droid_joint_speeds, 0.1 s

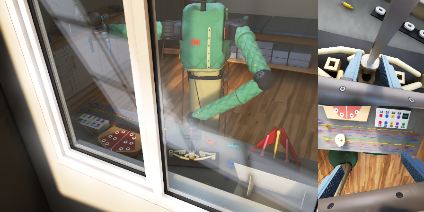R joints -64 79 92 122 101 -116 24, 444 -641 1391, 0 0 -100, 0 -100 0, 110. L joints 79 19 -126 104 15 -74 -58, 741 -10 856, 76 4 -65, 5 -100 0, 34. Torso joints 861. Base. Camera 2169 186 2097, -82 -22 -53, -22 97 -7

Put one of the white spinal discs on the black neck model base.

[0.00, 0.00, 0.00, 0.00, 0.00, 0.00, 0.00, 0.00, -0.01, 0.02, 0.01, 0.02, -0.05, 0.01, 0.04, 0.56, 0.000, 0.000, 0.000, 0.00]
